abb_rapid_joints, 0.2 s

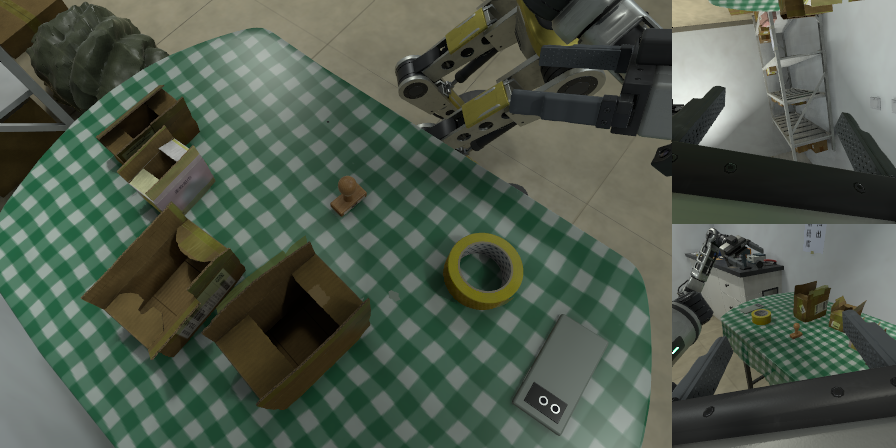R joints 57 39 -8 115 -55 73 -32, 346 -105 364, -4 100 -7, 97 6 24, 110. L joints 113 128 -55 101 -38 90 -55, 188 487 348, 84 -47 -29, 55 75 38, 110. Torso joints 230. Camera 391 784 718, 3 -40 -92, -100 8 -6
T_ROB_R: MoveAbsJ [57.4,39.0,-8.3,114.8,-54.7,73.0,-31.7], vmax, fine, tool0;
T_ROB_R: g_MoveTo 110.0;
T_ROB_L: MoveAbsJ [113.2,128.1,-55.2,101.1,-38.2,90.2,-55.4], vmax, fine, tool0;
T_ROB_L: g_MoveTo 110.0;
Set_torso [230.0];

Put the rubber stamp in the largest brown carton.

! wait
